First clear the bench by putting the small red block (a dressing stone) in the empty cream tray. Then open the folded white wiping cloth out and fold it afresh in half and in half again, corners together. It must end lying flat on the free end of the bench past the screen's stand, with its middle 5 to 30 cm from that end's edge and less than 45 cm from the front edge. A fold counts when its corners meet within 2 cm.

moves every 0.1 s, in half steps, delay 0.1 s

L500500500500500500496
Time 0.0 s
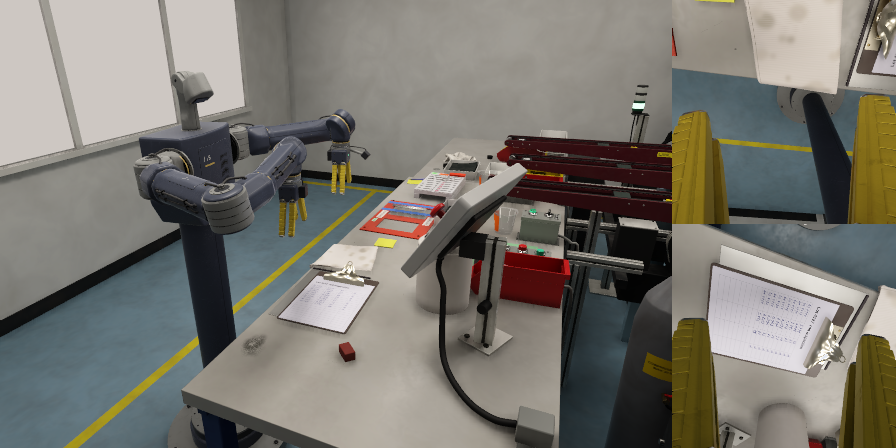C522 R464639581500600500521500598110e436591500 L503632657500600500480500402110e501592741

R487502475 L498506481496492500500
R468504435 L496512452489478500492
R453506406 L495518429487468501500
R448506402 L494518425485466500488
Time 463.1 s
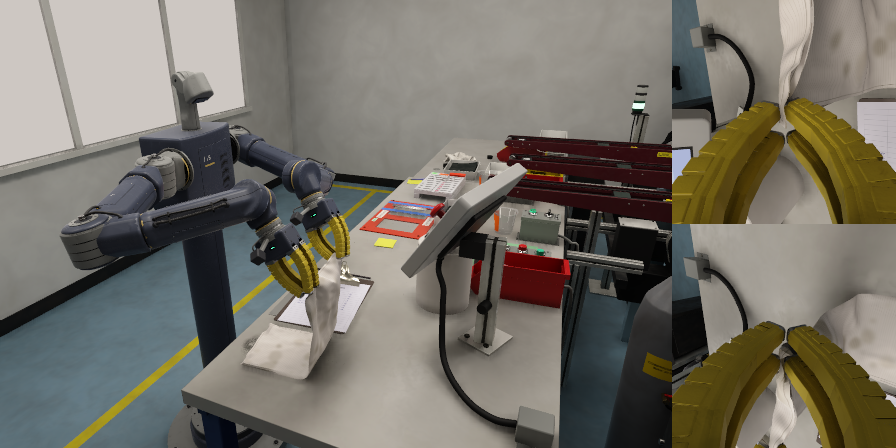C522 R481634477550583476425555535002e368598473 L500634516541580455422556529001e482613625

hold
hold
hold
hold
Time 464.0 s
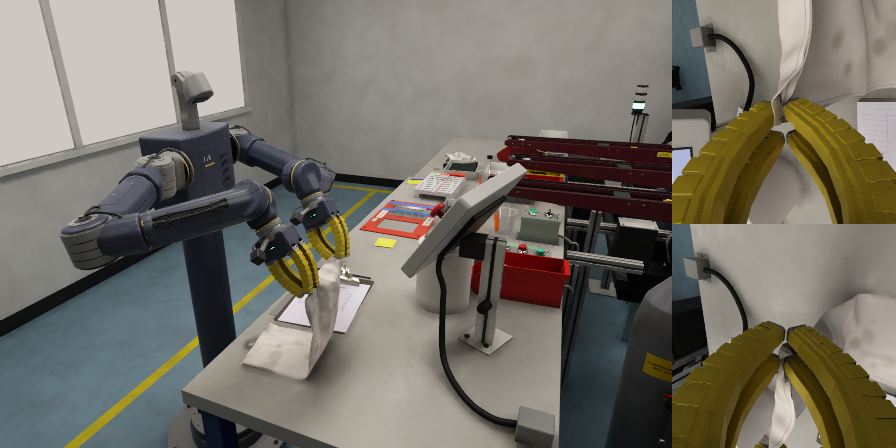C522 R481634477550583476425555535002e368598473 L500634516541580455422556529001e482613625

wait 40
R490518502502496501500 L484518506500496504500
R480538506503490503500 L467538514499492508500
R474546508502488505500 L459548517499490508500
R476546509502488505500 L459548517499490508500
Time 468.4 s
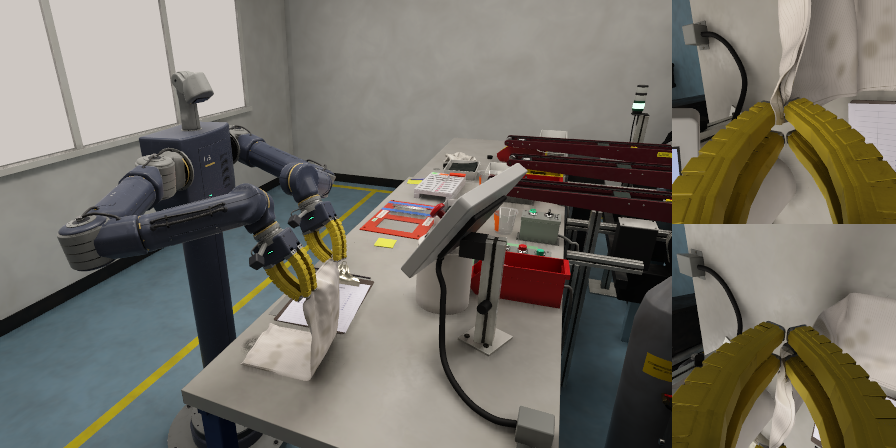C522 R479638478550584479423554533002e366599473 L496637518540581456420554527001e482616625

R469548510502490505500 L458548516501492507500
R464550512502494505500 L456548515504496506500
R458550514502498505500 L455550517505498504500
R456550515502500505500 L455552517505500504500
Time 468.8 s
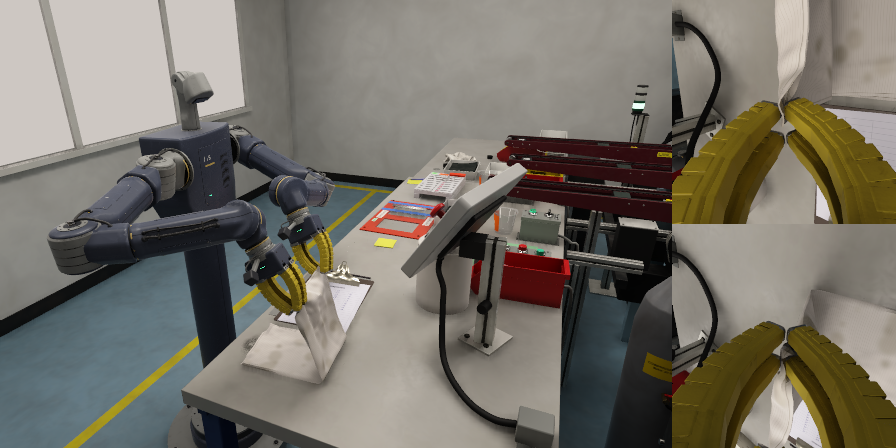C522 R473648480548586483419551528002e360601473 L487648521539582458416550522001e481624627

R453550516502500505500 L455552517506502505500
R453552516502500505500 L455550517506502507500
R456552515502500505500 L455552517506500507500
R456550515503500503500 L456550515505500504500
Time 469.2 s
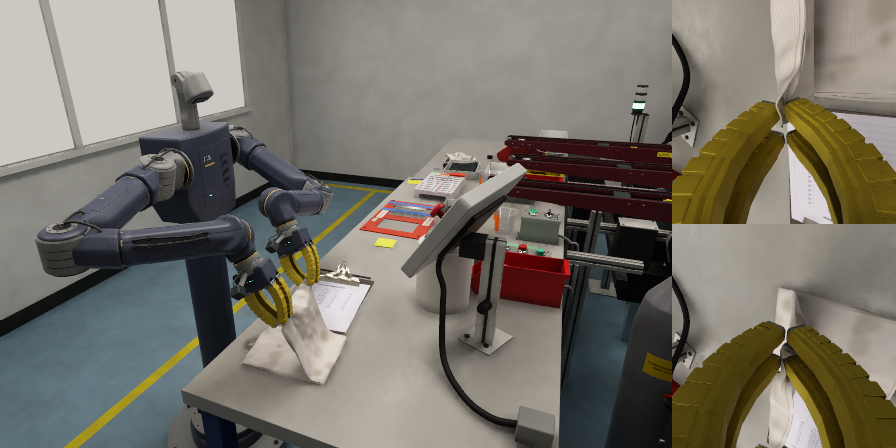C522 R463659483545588484417548529002e353602473 L478659525535585461415546524001e479631628

R459546512503500503500 L461546513505500502500
R464544512502500505500 L465546515505500504500
R466542511502500505500 L467544514505500504500
R467542509502500505500 L468542512505500504500
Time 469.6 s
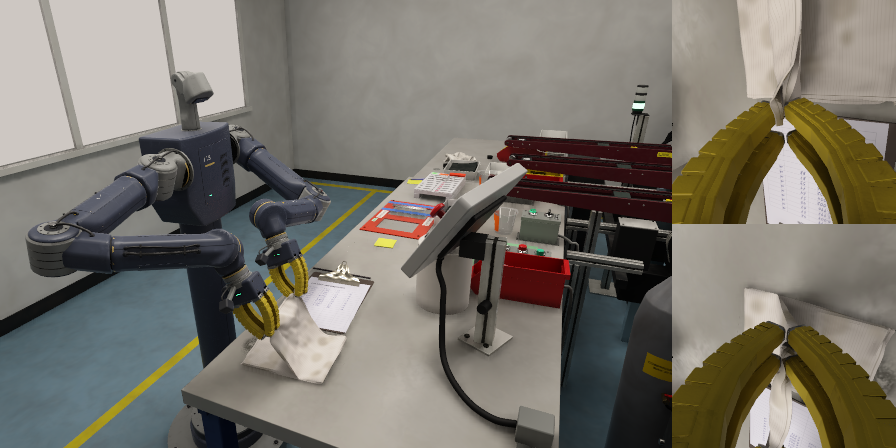C522 R454669486542590485416545530002e347602474 L469669528533587464413543525001e477637629

R467542509502500505500 L466540511505500504500
R471540511502500505500 L470542513
R468540512502500505500 L470542513503500503500
R469538510 L471538511505500504500
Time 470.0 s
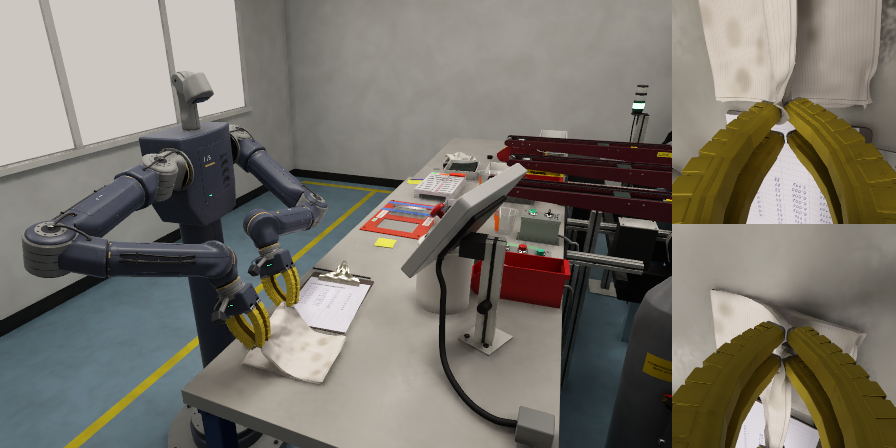C522 R448678488539591486414541530002e344602475 L462678531531589466412540526001e474643630

R480526506501500503500 L480524506
hold
hold
hold
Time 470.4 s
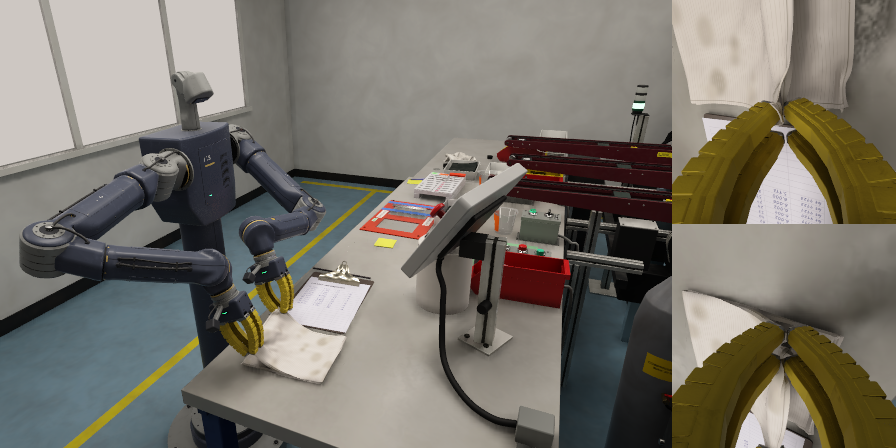C522 R443684490537592487413539531002e342603475 L458683532529590468411538527001e473646630

hold
hold
hold
hold
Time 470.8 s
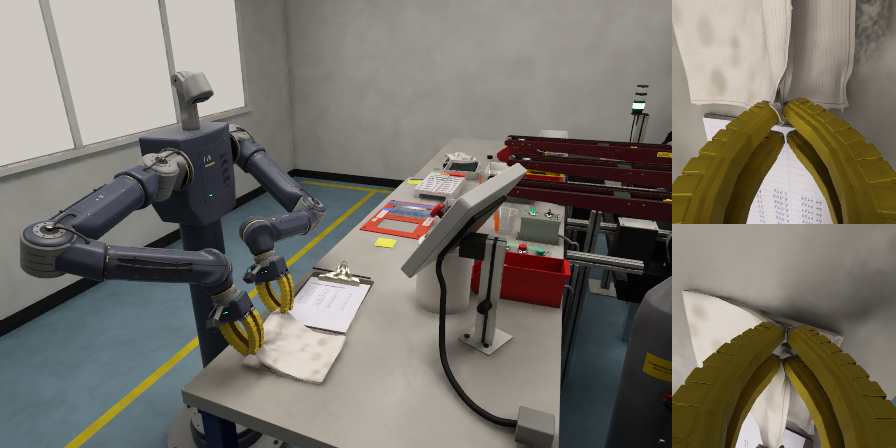C522 R443683490537592487413539531002e343603475 L458683532529590468411538527001e473646630

hold
hold
hold
hold
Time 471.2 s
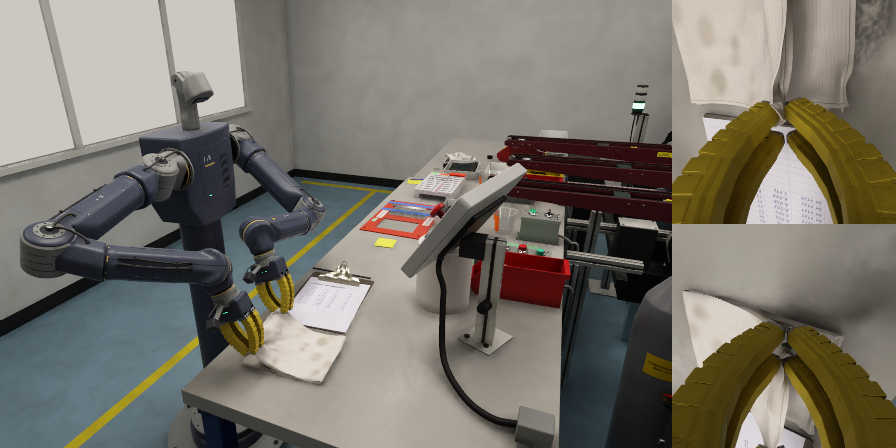C522 R443683490537592487413539531002e343603475 L458683532529590468411538527001e473646630

hold
hold
hold
hold
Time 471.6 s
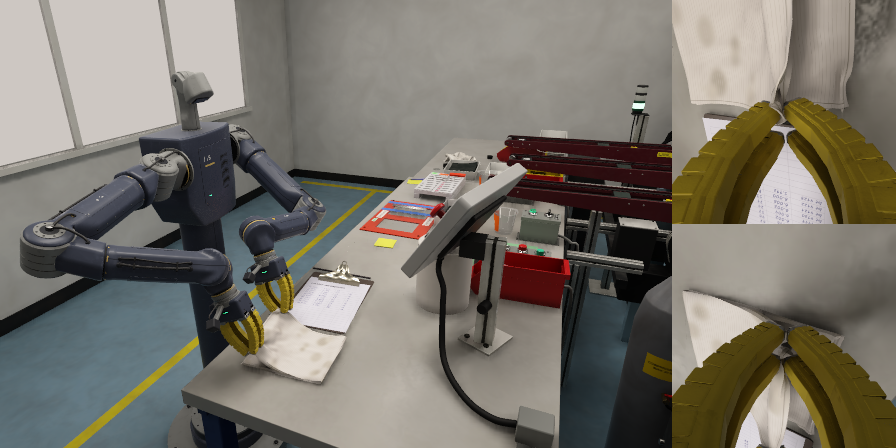C522 R443683490537592487413539531002e343603475 L458683532529590468411538527001e473645630

hold
hold
hold
hold
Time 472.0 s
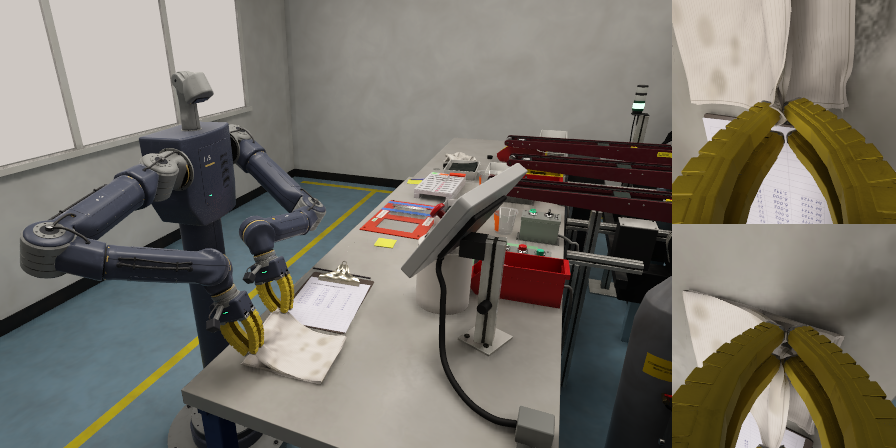C522 R443683490537592487413539531002e343603475 L458683532529590468411538527001e473646630

hold
hold
hold
hold
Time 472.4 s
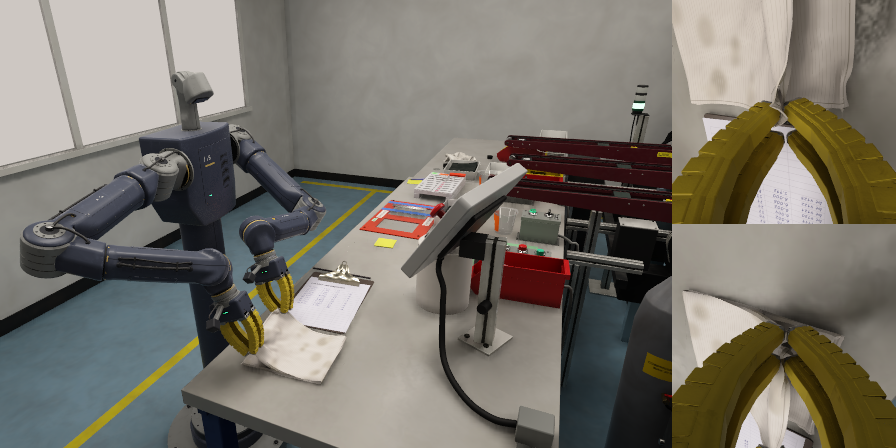C522 R443683490537592487413539531002e343603475 L458683532529590468411538527001e473645630

hold
hold
hold
hold
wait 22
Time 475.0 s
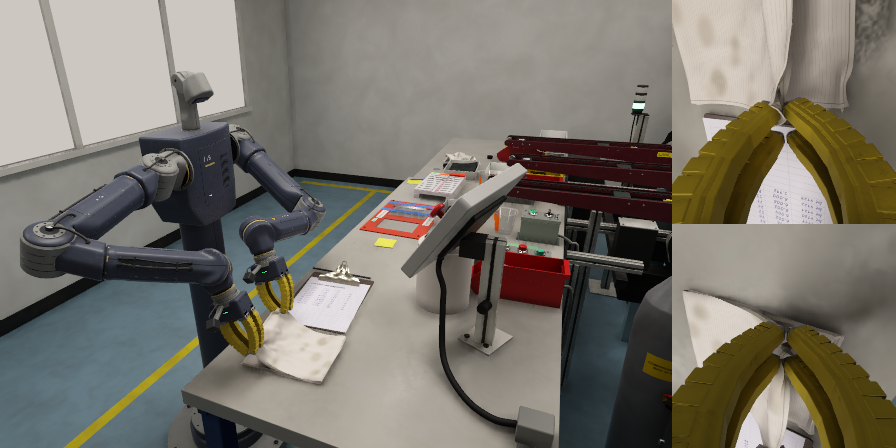C522 R443683490537592487413539531002e343603475 L458683532529590468411538527001e473645630

hold
hold
hold
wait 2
R495510502499500497500 L496510505500500496500
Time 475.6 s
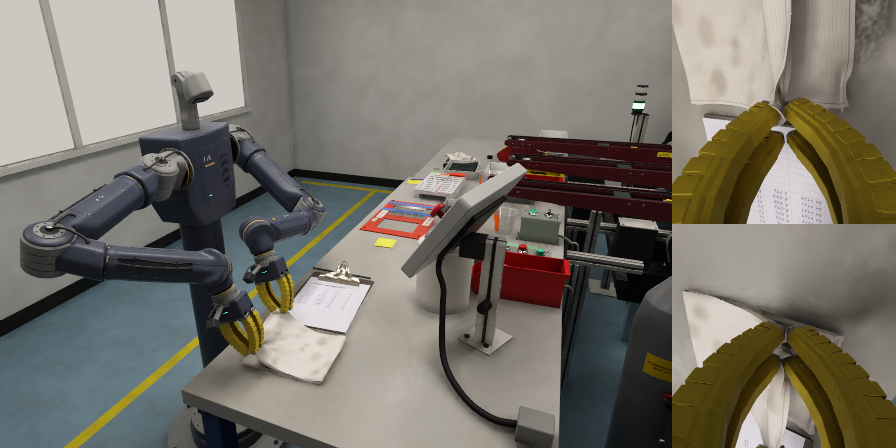C522 R443683490537592487413539531002e343603475 L458683532529590468411538527001e473646630

R489520504499500493500 L490522508501498492500
R487526505497500492500 L487526509502498490500e486518498
R487526505497500492500 L488524508504498491500e484518497
R488522503497500492500 L490524507503498493500e488514497
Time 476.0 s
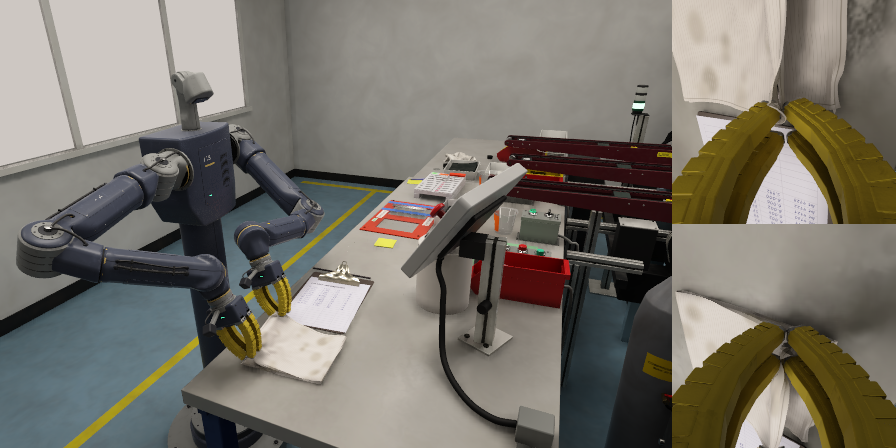C522 R441688491541590486415543530002e341603475 L456687534534589469413543526001e471648630

R488522503499500493500 L490522507502498495500
R488522501498500495500 L490522507504500495500
R490520502498500495500 L494520504502500495500
R495510502 L497512503
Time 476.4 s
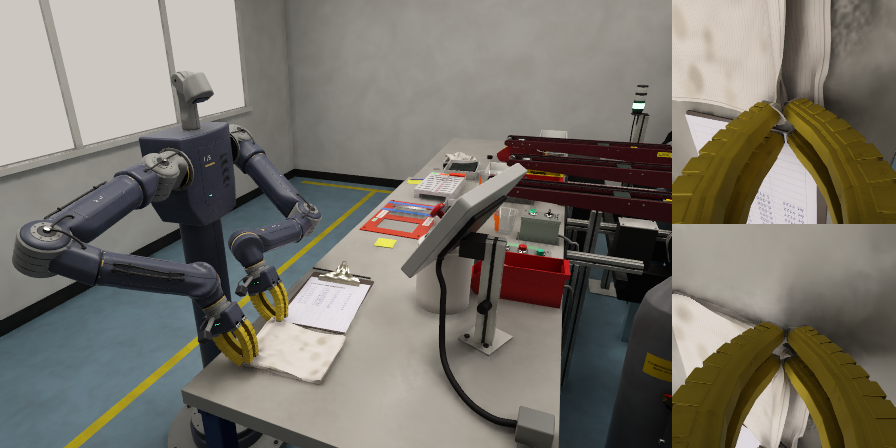C522 R439692491545588484417548529002e339603476 L454692535539588472415546527001e469650629

R497504501
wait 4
L500500500
hold
R500500500500500500524 L500500500500500500524
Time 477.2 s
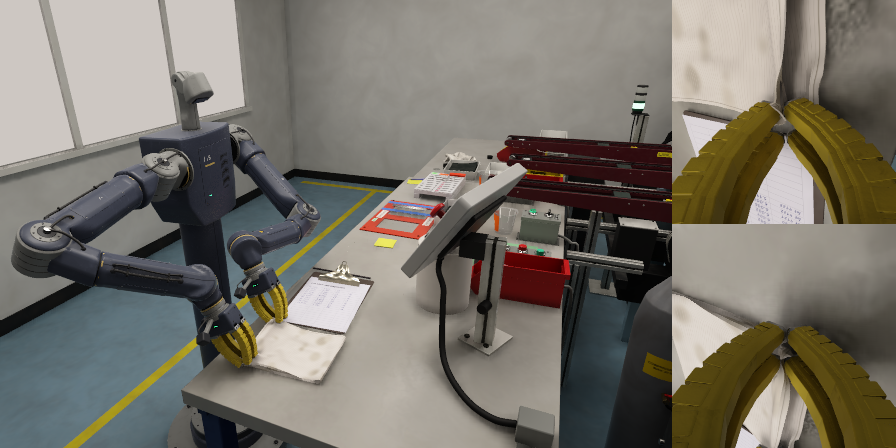C522 R438693492546587484418549529002e338603476 L454693535539587472416547526001e468651629

R498498499 L499500502
L497498501
R497498501 L497498501
R497498503 L497498501
L497498501
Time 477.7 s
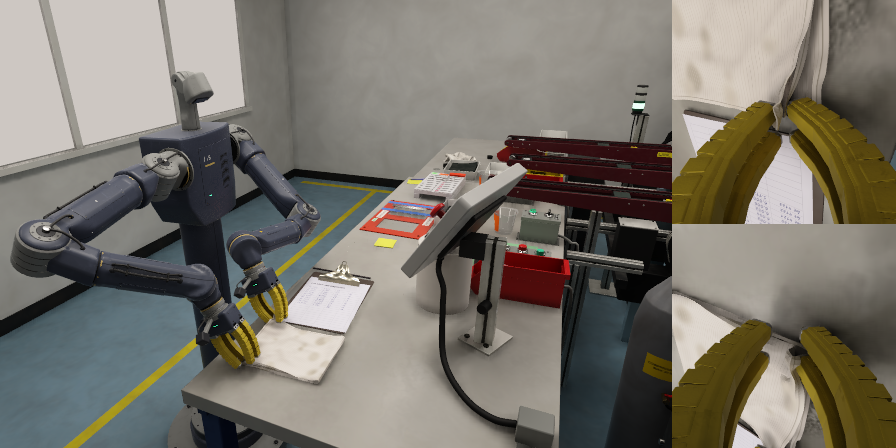C522 R438693491546587484418549529028e338602476 L453693535539587471416547526012e468651629

R497498501 L497498501
L497498501
hold
hold
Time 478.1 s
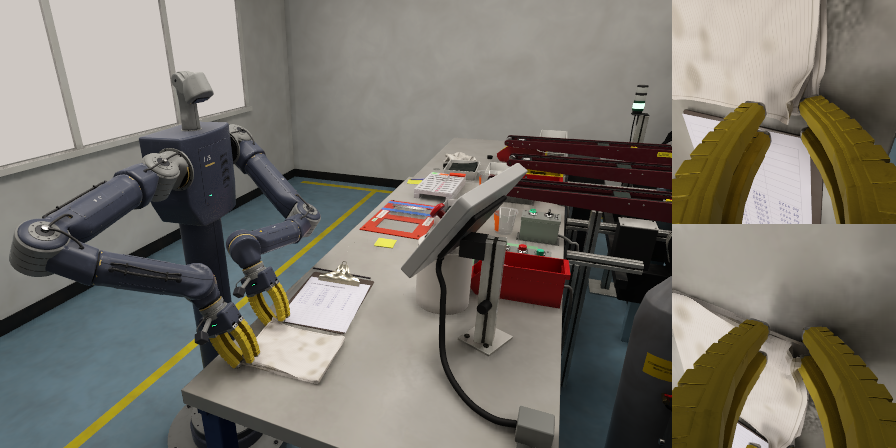C522 R437693492546587484418549529028e337602476 L453692536539587472416547527027e468651629

R494504499504500515500 L495504502509500513500
R487508501509500528500 L488508503518500523500
R484508501512500532500 L483510503520500529500
R481506502510500531500 L482508505518500528500e502480486
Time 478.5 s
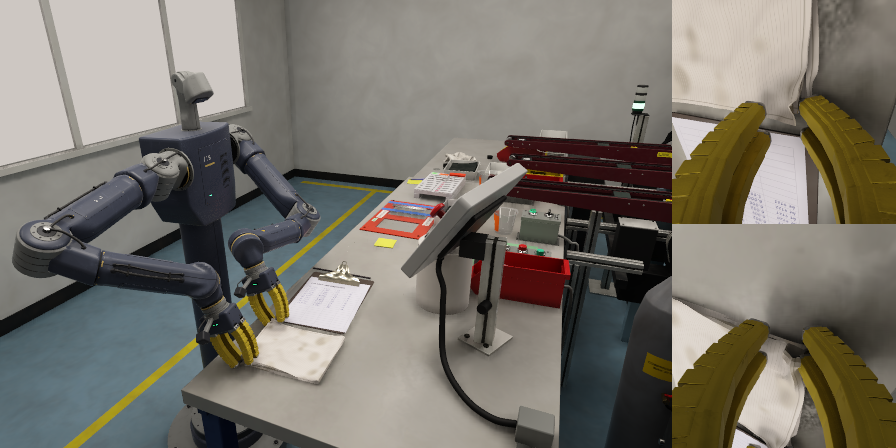C522 R436693492537592487413539531028e340603475 L452693536532592477412537529027e467650628

R482506505509500524500 L482504505513500519500e509472489
R485504504505500513500 L484504506508500510500e510478493
R482502505503500508500 L483502508504500506500e503490497
R482500505 L484502506502500505500
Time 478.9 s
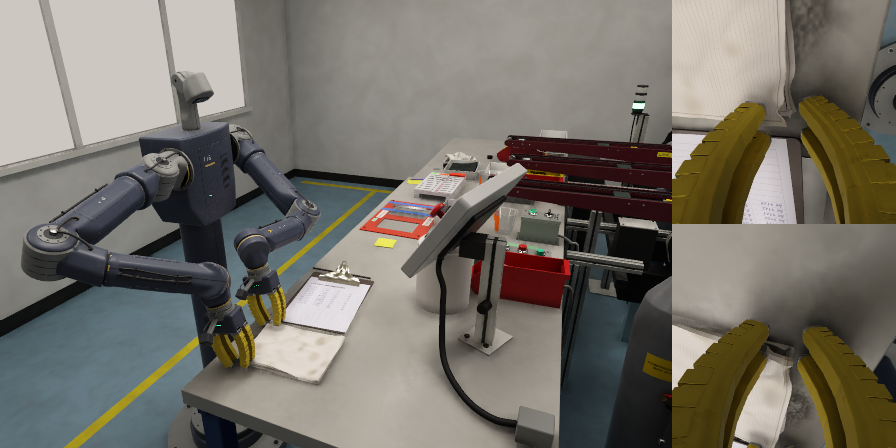C522 R432695492521597493408522533028e343604475 L448695537518597487408521532027e468646625

R482500505501500503500 L484502506
R480502506501500503500 L481502507503500503500
R481502507501500503500 L483502508e502492496
R484500506501500503500 L484500506e507484494
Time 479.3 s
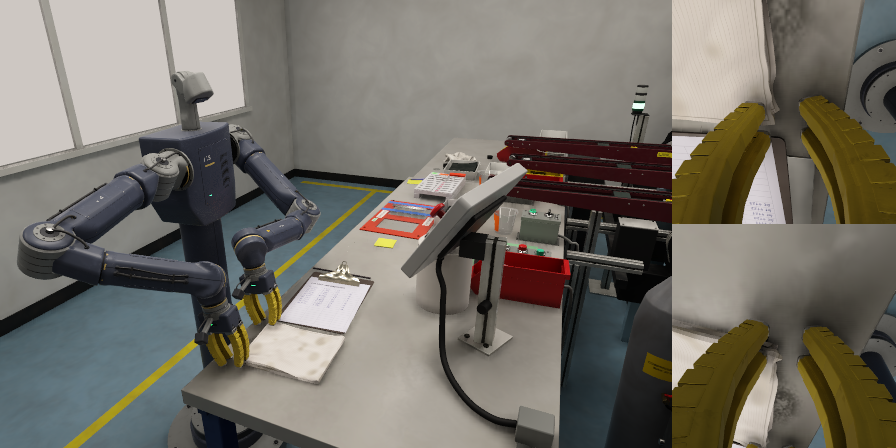C522 R428695494518598494408520533028e341603475 L444695539515598488407518532027e468646625

R484494506501500503500 L484494506501500503500e510478493
R484488506501500503500 L487488505e510474493
R489480504 L492480503
R496472500 L497470503
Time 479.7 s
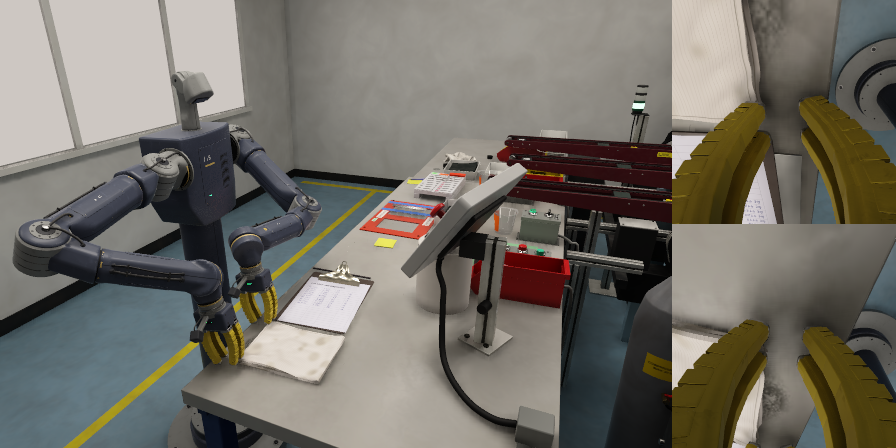C522 R425694495517598494407518533028e339602476 L441694540514598489407517532027e470642624

R506464496501500503500 L504462500499500502500
R514458493502500505500 L515458496498500504500
R521454492502500505500 L521454492498500505500
R521456492 L521456492
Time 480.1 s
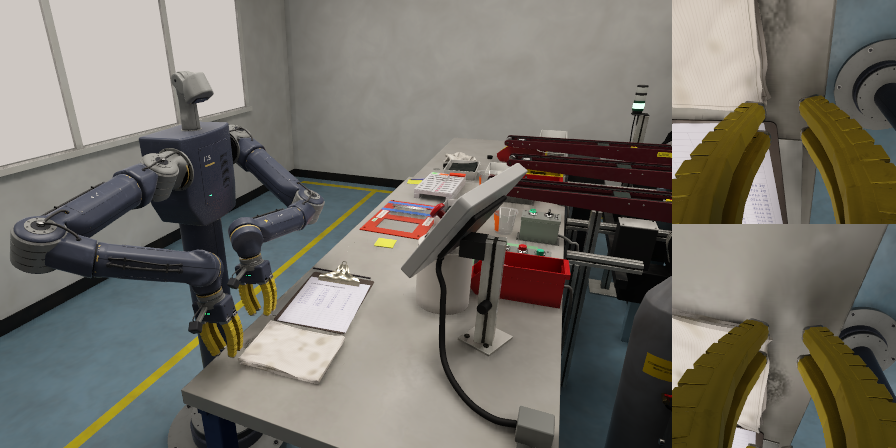C522 R426686494515599495407516533028e338600476 L442686540513598488407516532027e473636624

R513474495501500503500 L513472495499500502500
hold
hold
R500500500 L500500500
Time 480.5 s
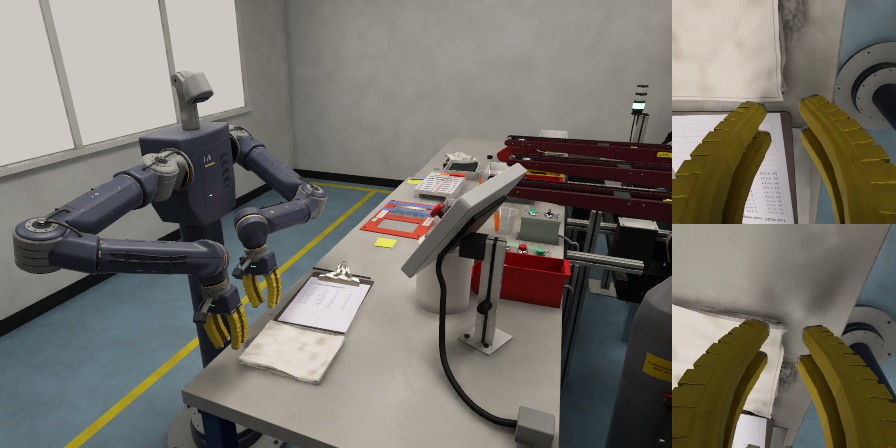C522 R428680493513599496407514533028e340600475 L445680539511599487406515532027e475632624

L499500502497500501503
L499506508488492503500
L495512515477484507508
L493512521472482509500e517562558
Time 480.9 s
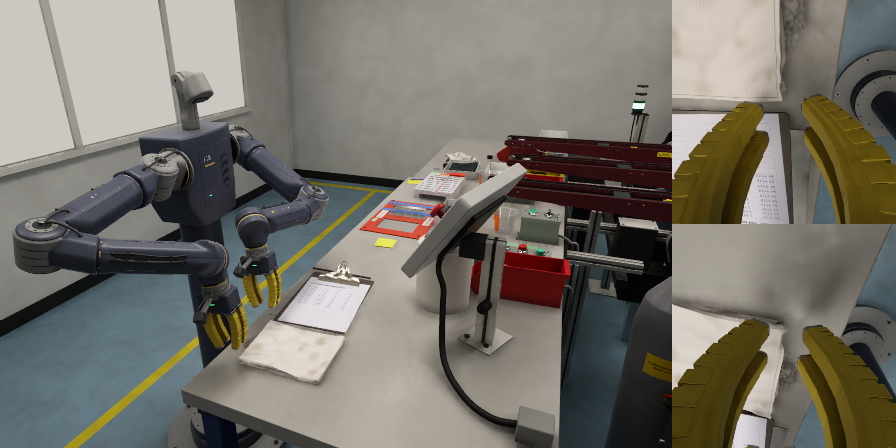C522 R428680493513599496407514533028e340600475 L445681540510598482405515528036e476634626

L493512521472482509504
L493514521472480509500
L494512519472480509503
L491512520472482509500
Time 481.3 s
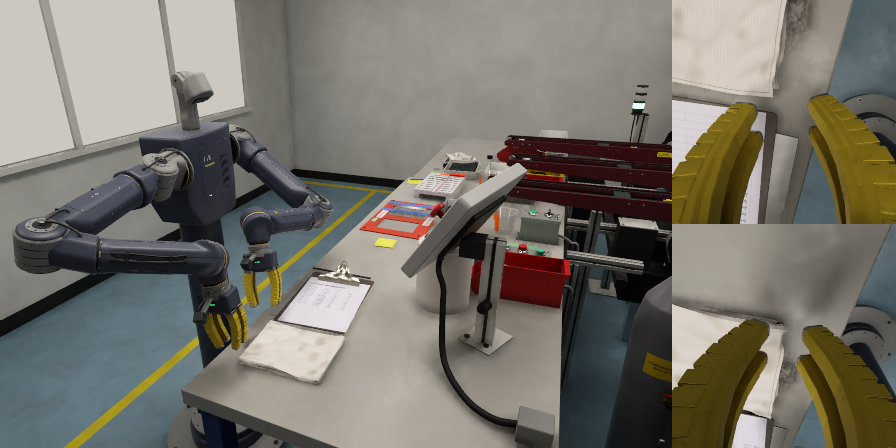C522 R428680493513599496407514533028e340600475 L443684544508592463401512510046e479647638

L491512520472482509504
L493514521472480509500
L495512520472480509503
L494512519472482509500
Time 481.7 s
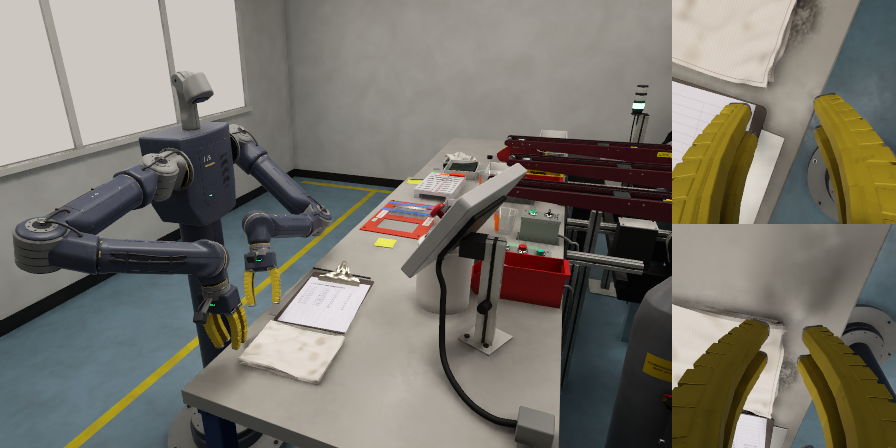C522 R428680493513599496407514533028e340600475 L441686549508583445400506494056e478660651

L494512519474482508500
L494508513482488505500
L498502505493496501500
hold
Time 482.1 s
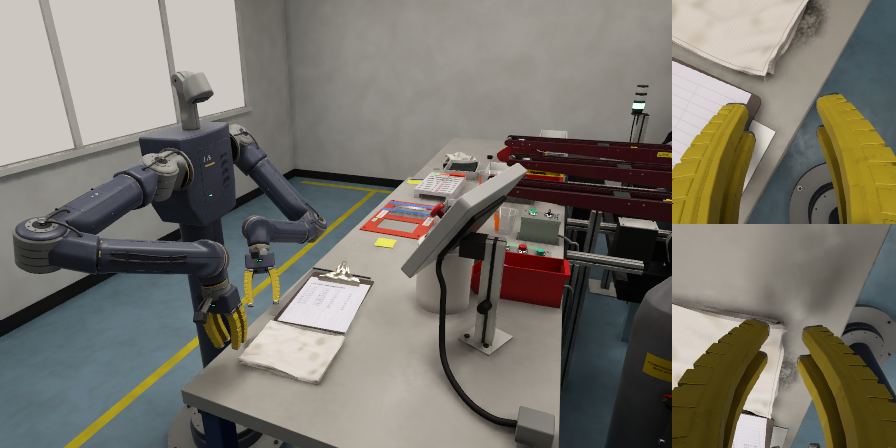C522 R428680493513599496407514533028e340600475 L440688552511574434401499483057e473672662

hold
R521506531501500503500e536510494 L508482530513500501500
R542512563501500507500 L518462561524500504500
R553512577502500510500 L525452575529500504500
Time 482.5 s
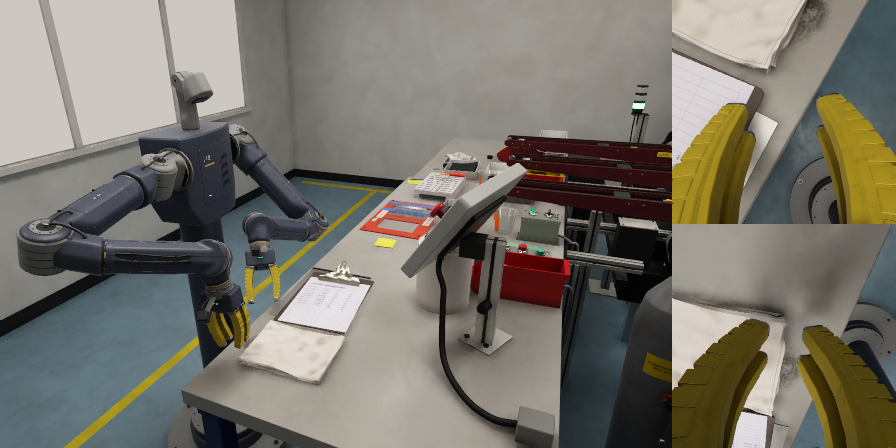C522 R431681498512599496406512533028e342601475 L441685556511578438401500483057e474671663

R549514577504500511500 L523452574531500505500
R548512574503500508500 L524452572531500505500
R549512575503500508500 L531452573529500504500
R547514576503500508500 L533454572529502504500
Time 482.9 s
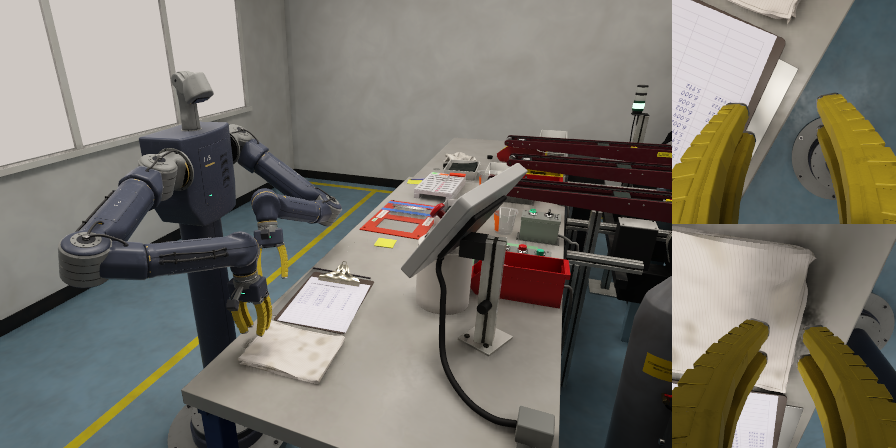C522 R442684514505600498406506533028e362608473 L447675572508589455401500483057e487656664

R545518571503500508500e594524512 L536456571528502506500
R536526556 L540456571528500506500
R527534538501500503500 L540454571526500505500e546402534
R513538524 L541454569526500505500e539408535
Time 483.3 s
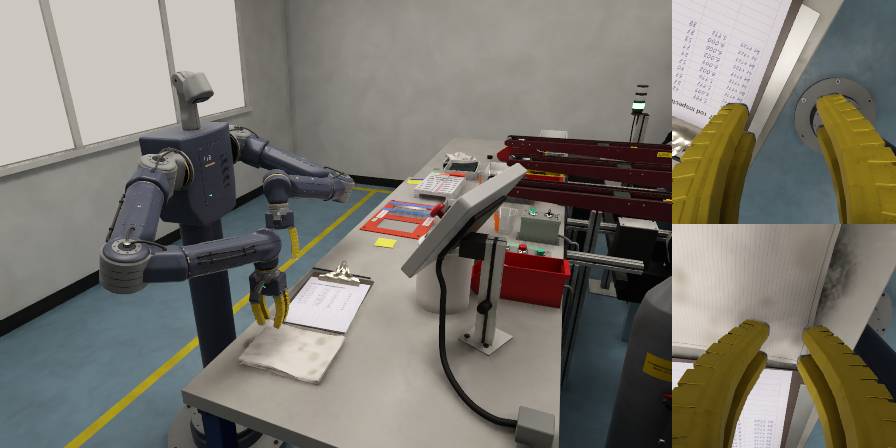C522 R450688528500600499406501533028e381614476 L454666587505596472401500484057e500635669

R509536513 L538460566526500505500e531416534
R504528506 L525474542
R502520501 L509490515508500501500
R500516500
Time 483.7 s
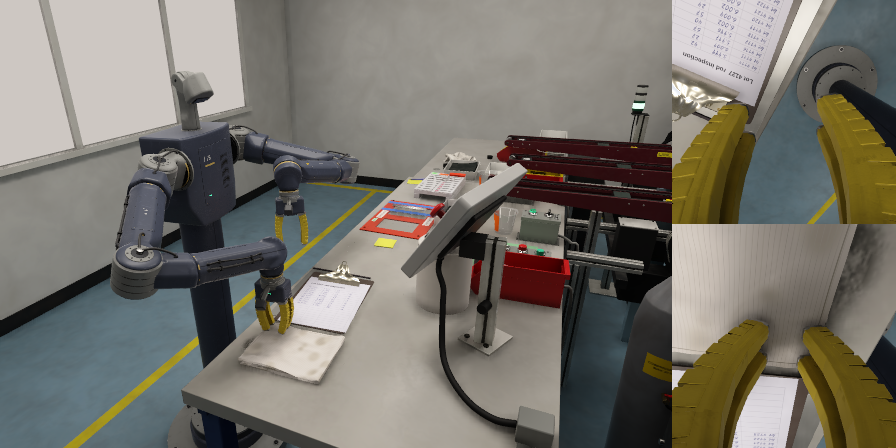C522 R452695530500600500406500533028e386619478 L460659598502599485401499484057e506619677

R500512500
R500506500
hold
hold
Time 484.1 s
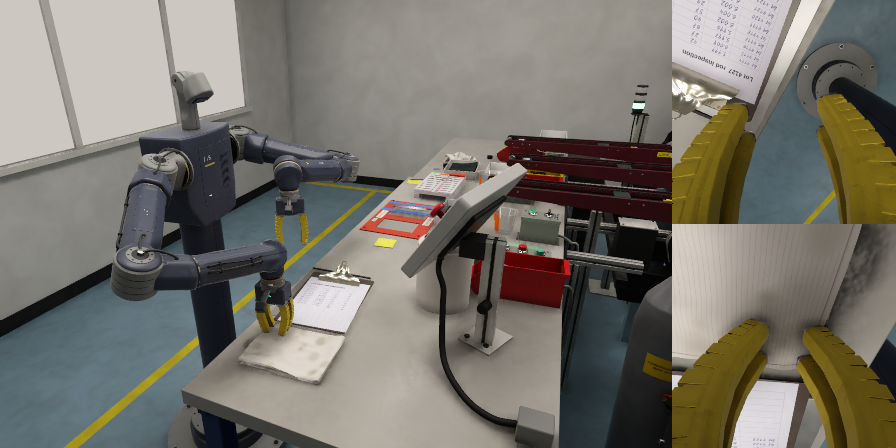C522 R452697530500600500406500533028e386620478 L461659598502599486401500483057e506618676

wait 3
R501500498
R501494498
R500482500
R498470499
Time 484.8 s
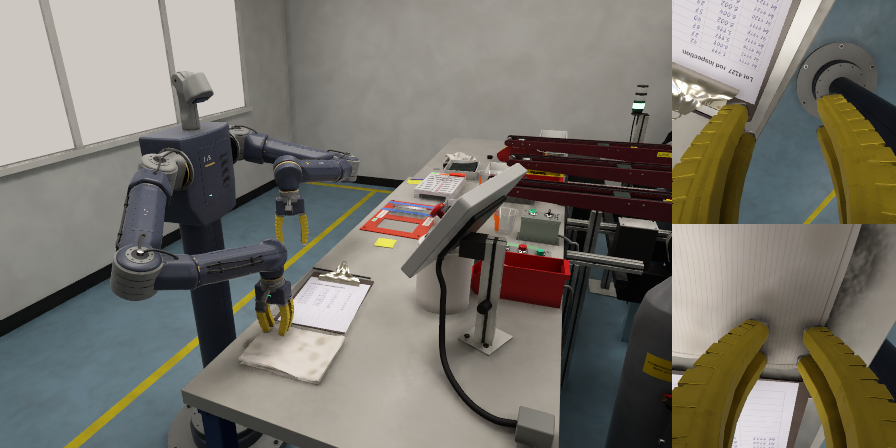C522 R452696530500600500406500533028e386620478 L461659598502599487401500483057e506618676

R494460499
R490454498
R485444495
R482444496
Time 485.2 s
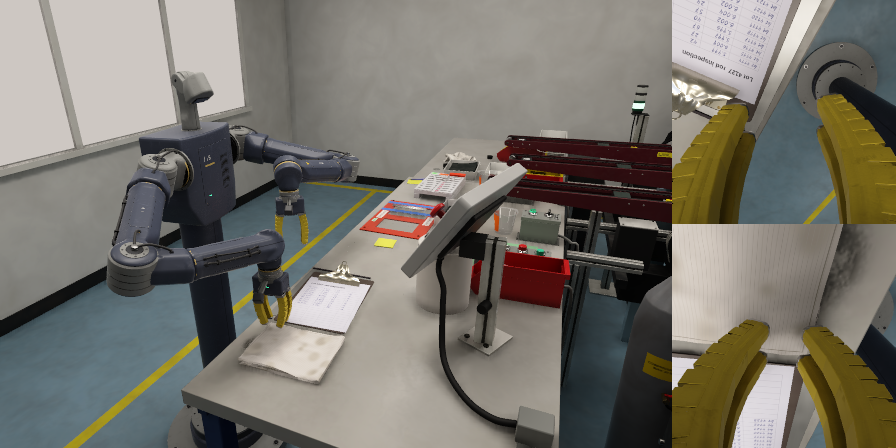C522 R451688530500600500406501534028e384616477 L461659598502599487401500484057e506618676

R487464499
R496486500
hold
hold
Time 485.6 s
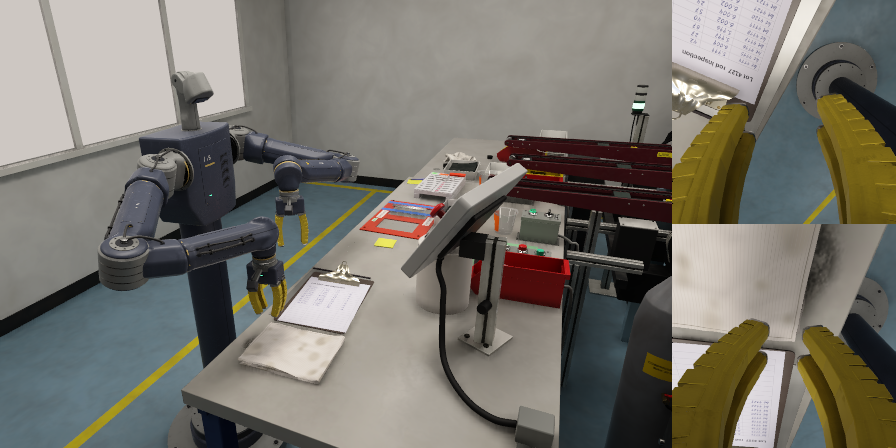C522 R448680529500600500406501533028e381612476 L461659598502599487401500483057e506618676

R488476483502500501510
R474450466502500501522
R465438460
R465440460500500500533
